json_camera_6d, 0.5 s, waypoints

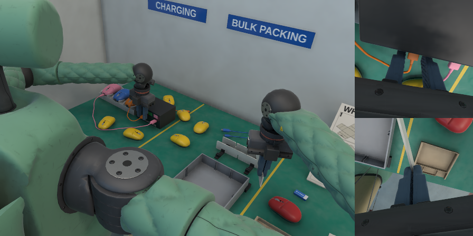R 236 148 791, -4 83 55, 99 12 -10, 1. L -158 -11 1279, -7 81 58, 78 40 -48, 24. Base. Camera 750, 4 -83 -55
{"right": {"position": [0.236, 0.148, 0.791], "rotation": [0.150, -0.543, 0.826, 0.988, 0.119, -0.101], "gripper": 0.001}, "left": {"position": [-0.158, -0.011, 1.279], "rotation": [0.621, -0.418, 0.663, 0.781, 0.404, -0.477], "gripper": 0.024}, "base": [0.000, 0.000, 0.000]}

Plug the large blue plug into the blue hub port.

{"right": {"position": [0.236, 0.148, 0.791], "rotation": [0.150, -0.544, 0.826, 0.988, 0.119, -0.101], "gripper": 0.000}, "left": {"position": [-0.147, -0.060, 1.241], "rotation": [0.519, -0.451, 0.726, 0.854, 0.314, -0.416], "gripper": 0.024}, "base": [0.000, 0.000, 0.000]}
